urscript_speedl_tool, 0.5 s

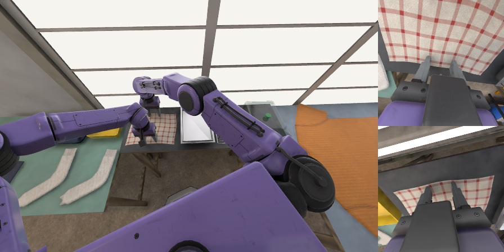R -208 594 468, 0 100 0, 100 0 3, 50. L -205 594 300, 0 100 0, 100 0 3, 50. Camera 614, 0 84 54, 100 0 0

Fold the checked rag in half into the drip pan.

speedl(in_tool([0.000, 0.000, 0.005, 0.00, 0.00, 0.00]), a=5) # right
rq_move(120) # right
speedl(in_tool([-0.002, 0.000, 0.004, 0.00, 0.00, 0.00]), a=5) # left
rq_move(119) # left
